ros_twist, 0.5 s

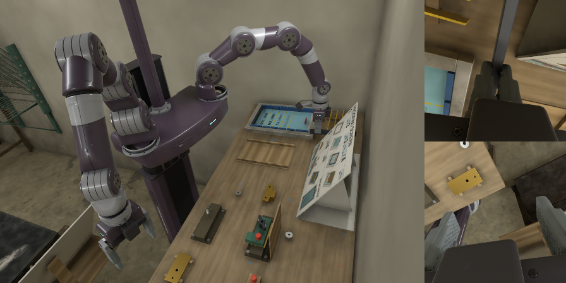R 322 -433 297, 0 0 -100, 0 -100 0, 94. L 370 510 86, 0 0 -100, 38 -93 0, 10. Base. Camera 822 -565 904, -60 55 -59, 75 65 -15

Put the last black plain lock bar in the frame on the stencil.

right_twist: {linear: {x: 0.000, y: 0.000, z: 0.000}, angular: {x: 0.00, y: 0.00, z: 0.00}}
right_gripper: {position: 0.094}
left_twist: {linear: {x: -0.039, y: 0.033, z: 0.012}, angular: {x: 0.00, y: 0.00, z: 0.63}}
left_gripper: {position: 0.000}
cmd_vel: {linear: {x: 0.000, y: 0.000}, angular: {z: 0.000}}
